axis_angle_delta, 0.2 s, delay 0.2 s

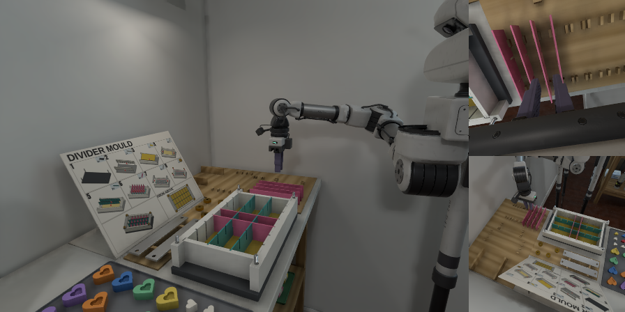R 646 -197 119, 0 0 -100, 0 -100 0, 20. Base. Camera 401 711 397, 42 -88 -24, -91 -42 -3

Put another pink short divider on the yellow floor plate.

position: -0.2 -2.5 -3.2; rotation: -0.96 0.27 -0.07 0.2
